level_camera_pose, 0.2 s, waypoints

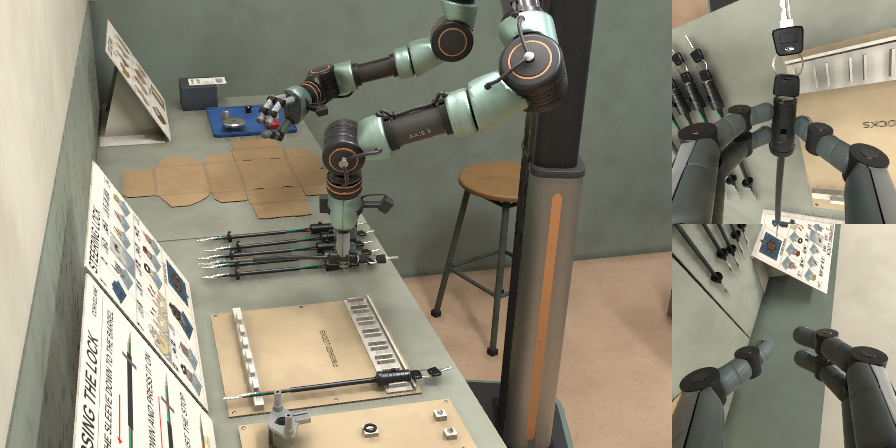R -150 606 1880, -53 20 -82, 0 -97 -24, 16, tips 0 -17 146, 12 16 146, -12 16 147. L 19 697 1421, 1 96 27, -6 28 -96, 15, tips 0 16 145, 12 -16 145, -12 -16 146. Base. Camera 804, 0 41 91, 100 -1 0
R463651720447520418500403476016t500500500i500500500m500500500 L505674605501596527494528404015t500500500i500500500m500500500 B500500500

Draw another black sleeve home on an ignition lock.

R463652720447521418500403476016 L508675592501598521501521402000t500479491i500517492m500518492
